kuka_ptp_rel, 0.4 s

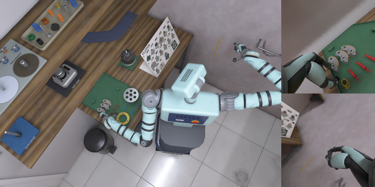R joints 47 108 -29 132 88 -59 71, 439 -317 1163, 26 2 -97, 96 8 26, 0, tips 28 65 80, 24 92 102, 4 34 54. L joints -50 2 62 113 74 -55 13, -38 609 853, 20 5 -98, -40 -91 -13, 21, tips 12 -14 105, 13 -58 105, 5 -36 62. Torso joints 289. Base. Camera -359 153 2351, 33 12 -93, 12 -99 -8

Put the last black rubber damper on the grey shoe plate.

R: PTP_REL {A1 -0.02, A2 0.05, A3 -0.01, A4 0.01, A5 -0.01, A6 0.06, A7 -0.02}
L: PTP_REL {A1 1.25, A2 -0.54, A3 -0.82, A4 -2.15, A5 -0.78, A6 1.87, A7 -2.60}
L: GRIP(2.3)
L: SET_thumb({thumb_x 0.6, thumb_y -7.3, thumb_z -0.9})
L: SET_index({index_x 1.1, index_y 8.8, index_z -1.9})
L: SET_middle({middle_x 0.0, middle_y 0.0, middle_z -1.0})
